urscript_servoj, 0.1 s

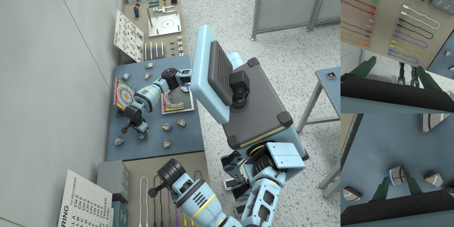R joints 93 35 -69 83 72 -96 2, 569 -228 887, -1 0 -100, 67 -75 0, 46. L joints 142 54 -88 109 115 -108 59, 418 271 1172, -1 0 -100, 0 -100 0, 110. Torso joints 434. Base. Camera 372 616 2158, 1 -59 -80, -97 19 -15
servoj([1.6148, 0.6095, -1.2079, 1.4444, 1.2580, -1.6755, 0.0362]) # right
rq_move(148) # right
servoj([2.4859, 0.9455, -1.5396, 1.8988, 2.0125, -1.8835, 1.0290]) # left
rq_move(0) # left
set_torso([0.434])
set_base([0.000, 0.000, 0.0000])

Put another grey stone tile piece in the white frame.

servoj([1.6328, 0.6473, -1.1872, 1.5115, 1.2829, -1.7147, 0.0442]) # right
rq_move(171) # right
servoj([2.4865, 0.9452, -1.5394, 1.9003, 2.0133, -1.8834, 1.0308]) # left
